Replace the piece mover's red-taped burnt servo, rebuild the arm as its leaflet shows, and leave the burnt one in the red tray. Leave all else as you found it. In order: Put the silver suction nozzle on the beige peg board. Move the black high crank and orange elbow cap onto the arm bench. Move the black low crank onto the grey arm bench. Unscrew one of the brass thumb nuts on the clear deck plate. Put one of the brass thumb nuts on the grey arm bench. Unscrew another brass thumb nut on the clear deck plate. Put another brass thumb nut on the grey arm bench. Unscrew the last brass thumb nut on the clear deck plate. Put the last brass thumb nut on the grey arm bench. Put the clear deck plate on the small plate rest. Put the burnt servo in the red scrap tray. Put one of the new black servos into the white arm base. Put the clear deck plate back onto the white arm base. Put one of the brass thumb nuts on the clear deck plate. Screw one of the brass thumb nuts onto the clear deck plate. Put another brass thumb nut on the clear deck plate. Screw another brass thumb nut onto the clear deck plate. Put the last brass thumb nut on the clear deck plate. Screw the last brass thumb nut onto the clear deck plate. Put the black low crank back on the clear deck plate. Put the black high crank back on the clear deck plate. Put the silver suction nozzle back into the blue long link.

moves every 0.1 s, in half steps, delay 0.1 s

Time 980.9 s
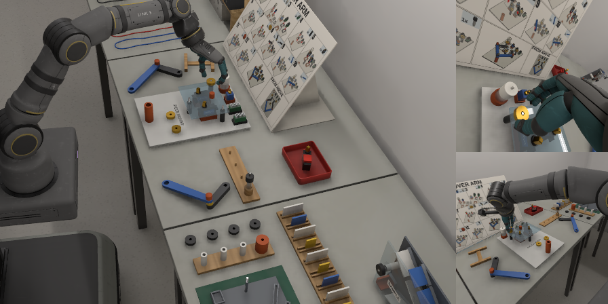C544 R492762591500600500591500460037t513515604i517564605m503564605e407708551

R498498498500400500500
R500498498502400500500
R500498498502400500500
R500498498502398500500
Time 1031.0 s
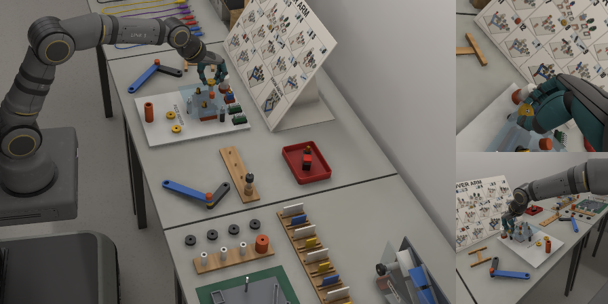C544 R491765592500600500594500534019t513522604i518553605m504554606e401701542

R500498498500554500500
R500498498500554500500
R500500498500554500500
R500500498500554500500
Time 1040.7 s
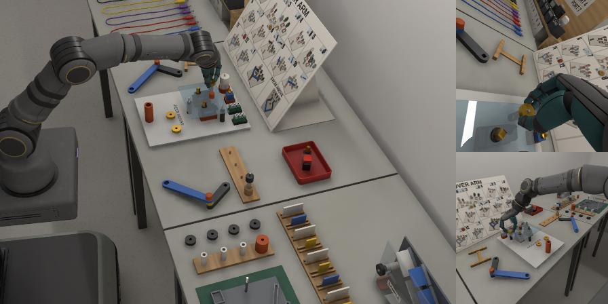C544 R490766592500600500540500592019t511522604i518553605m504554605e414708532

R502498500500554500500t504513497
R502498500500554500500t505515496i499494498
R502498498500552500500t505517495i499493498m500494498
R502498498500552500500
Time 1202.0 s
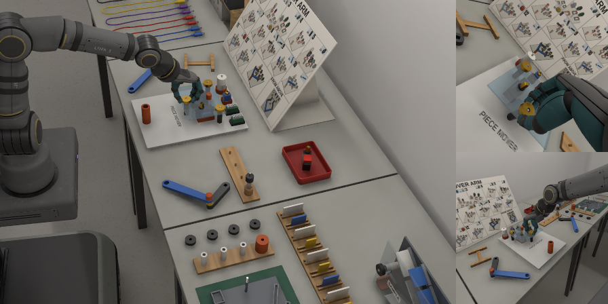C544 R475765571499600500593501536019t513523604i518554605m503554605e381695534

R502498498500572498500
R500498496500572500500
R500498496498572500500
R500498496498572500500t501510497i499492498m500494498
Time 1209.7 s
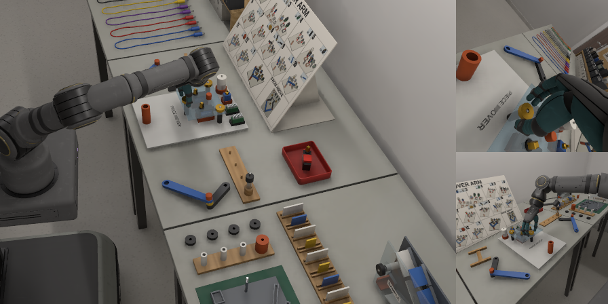C544 R474765571500600500467500594034t513516604i518562605m504562605e420718506

Rt500504500i500495500m500495500
Rt500503500i500495500m500495500
Rt500503500i500495500m500495500
Rt500504500i500495500m500495500
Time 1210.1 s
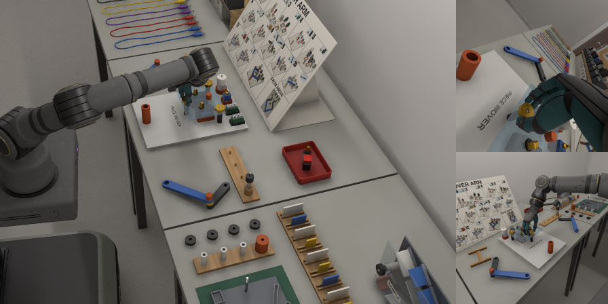C544 R474765571500600500467500594023t513520604i518556605m504556605e420718506

Rt500499500i500499500m500495500
Rt500503499i500497499m500499499
Rt501509498i500493498m500497498
Rt501515496i499490497m500496498
Rt501511498i499493498m500497499
Rt501512498i499492498m500496499
hold
Rt501512497
R500500500500502500500i500491497m500495498
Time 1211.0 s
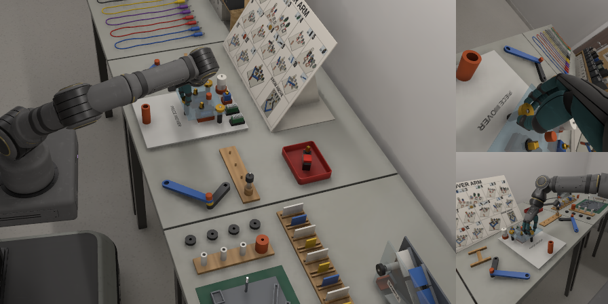C544 R474765571500600500467500594019t513522605i518554606m504554605e420718506

R500500500500518500500t501513496
R500500500500534500500
R502500500500552500500
R502500500500562500500t501514496i499491497e442452492
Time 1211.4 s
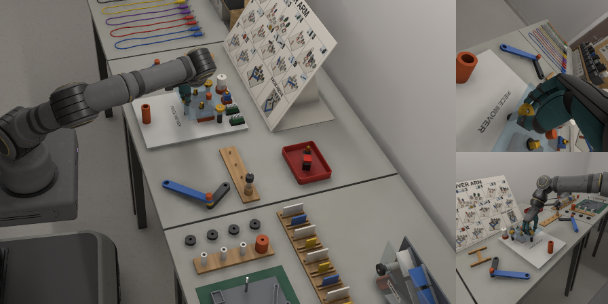C544 R474765571500600500476500597019t512522604i518553605m503553605e418717505

R502500500500568500500t502514496
R502500500500572498500
R502500500500572498500
R502500500500572498500t502515496i499490497
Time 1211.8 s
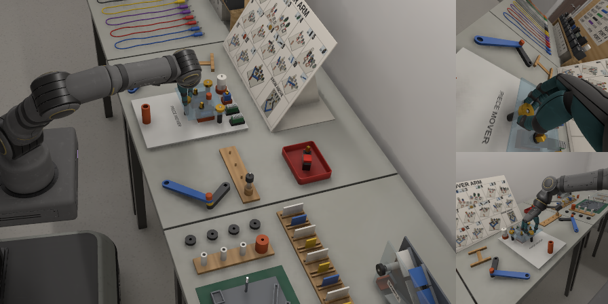C544 R474765571500600500516500599019t513522604i518553605m503553605e407707505

R502500500500572500500
R502500500502572500500t502516496m500495498
R502500500502572500500
R502500500500572500500
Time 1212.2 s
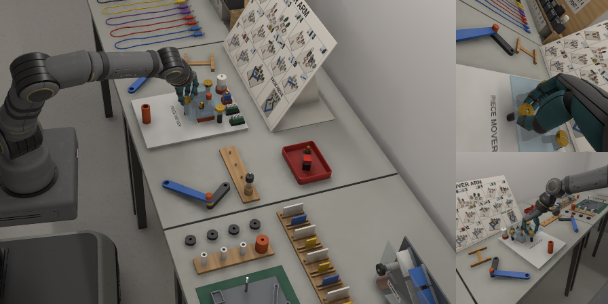C544 R474765571500600500548500588018t513522604i518553605m503553605e399702509

R502500500500572500500
R502500500500572500500
R502500500500572500500
R502500500500572500500
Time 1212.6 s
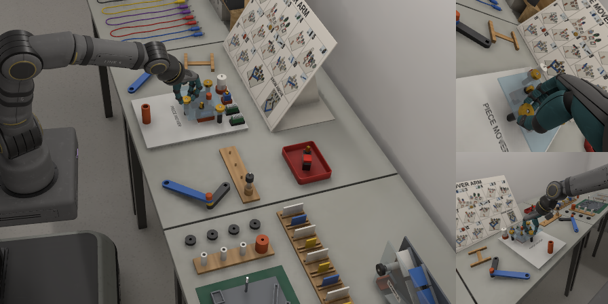C544 R475765571500600500577500564018t512522604i518553605m503553605e389696520

R502500498500572500500
R502500498500572500500
R502500498500572500500
R502500498500572498500
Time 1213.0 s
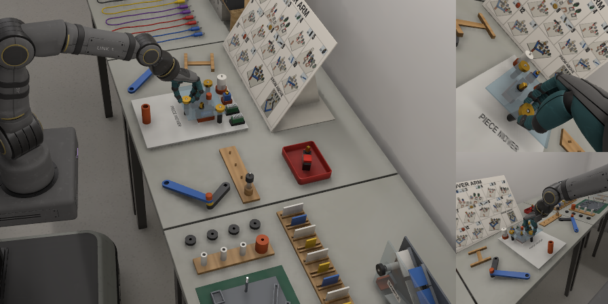C544 R475765571499600500595501531018t512522604i518553605m503553605e384695529

R502500498500574498500
R502500498500574498500
R502500498500574498500
R502500498500574498500e564516482
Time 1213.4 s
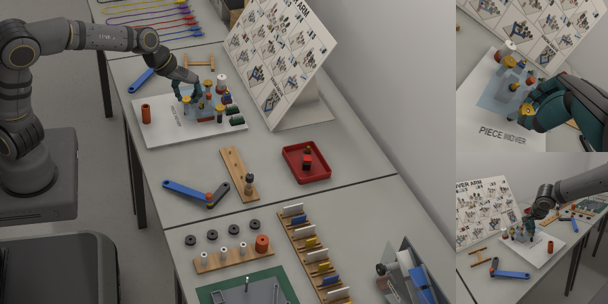C544 R475765571500600500599500489018t512523604i518553606m503553605e387695528

R502500498500574498500e576522480
R502500498500574500500e586530482
R502500496500572500500e588536488
R502500496500572500500e586542498
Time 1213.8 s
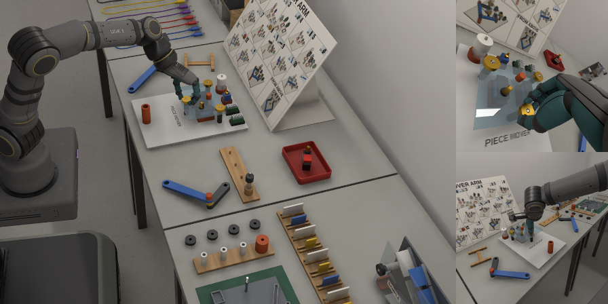C544 R475765571500600500590500456018t513523604i518553606m503553605e396698526

R502500496500572500500
R502500496500572500500e576546514
R502500496498568500500
R502502498498558500500
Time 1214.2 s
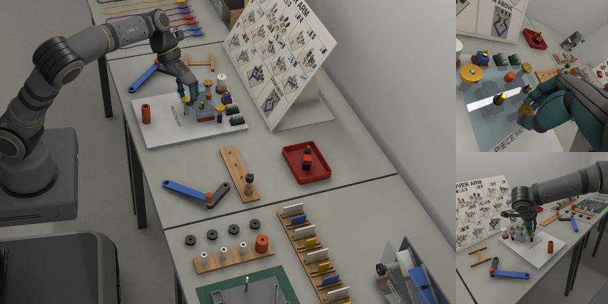C544 R475765571500600500564500423018t513522604i518553605m503553605e411705527

R500500498498540500500
hold
R500500498
hold
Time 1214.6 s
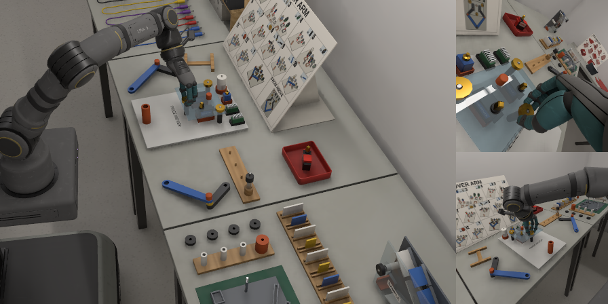C544 R475765571500600500550500413018t513522605i518553605m503553605e414708529

hold
Rt502511497i499492498m501497499
Rt500503499i500498499m500499499
Rt500499500i500501500m500501500
Rt500499500i500501500m500501500
Rt500499500i500502500m500502500
Rt500498500i500503500m500503500
Rt500494500i500508500m500508500
Rt500492500i499509500m500509500
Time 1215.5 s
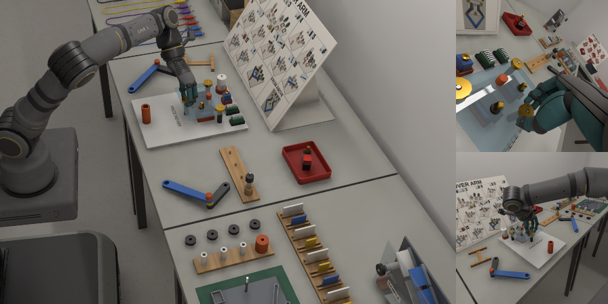C544 R475765571500600500550500413024t512519605i519556606m503556605e414708529

Rt500495500
Rt500499500
Ri500501500
hold
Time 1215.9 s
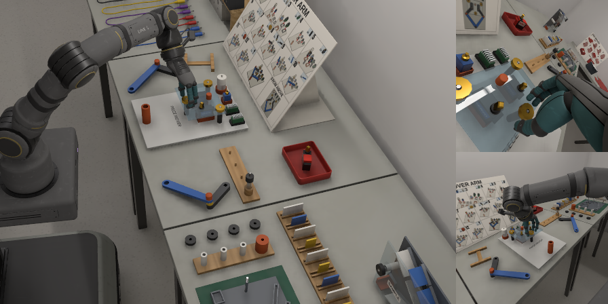C544 R475765571500600500550500413037t512514605i518564606m503564605e414708529

R500498498
R500490498
R500482498500496500500
R500478498500482500500
R500480500500464500500
R502486500500440500500
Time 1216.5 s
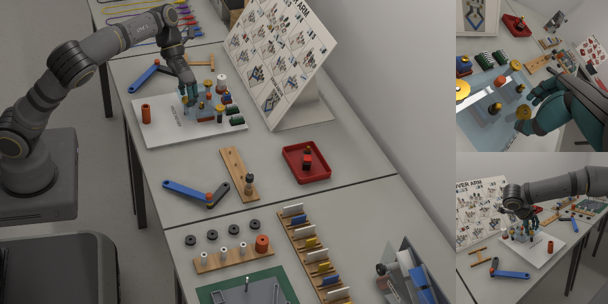C544 R475763571500600500551500414037t512515605i518564606m503564605e414708529

R502492500500420500500
R502496500500408500500
R500498500500402500500
R498498500500400500500
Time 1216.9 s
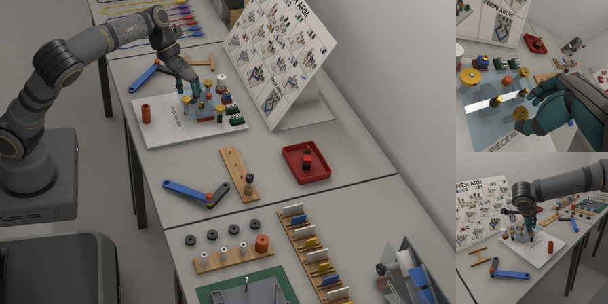C544 R476762571500600500578500438037t512515605i518564606m503564605e407703523

R498500500500398502500e464496422
R498500500500398502500
R500500500502400500500
R500498498502400500500e522554392
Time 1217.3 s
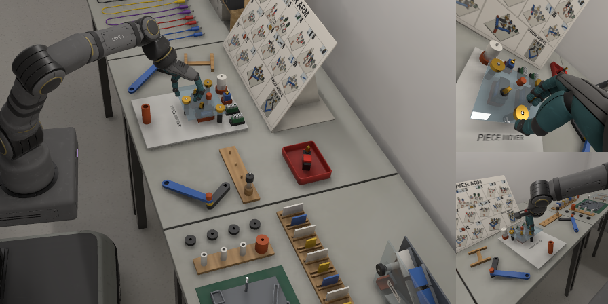C544 R475762571499600499599501486037t512515605i518564606m503564605e400701512

R500496498502400498500
R500498498502400500500
R502498498502400500500e556598416
R502500500502398500500
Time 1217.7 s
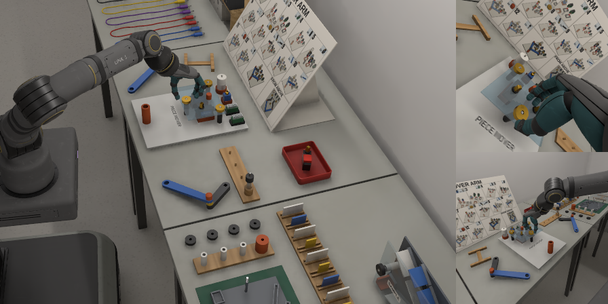C544 R475762571500600499592500538037t512515605i518564606m503564605e404710497

R502500500500398500500
R500500500500398500500
R500502500500398500500
R498502500500398500500e558568514
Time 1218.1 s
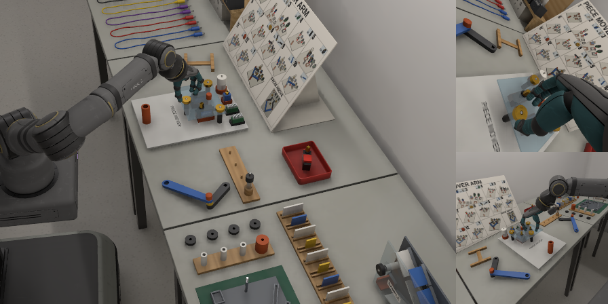C544 R475761571500600500560500580037t512515605i518564606m503564605e413725488

R498502500500398500500e552542530
R498500500500398500500e546520546
R500498500502402500500
R502500500502412500500e544514558
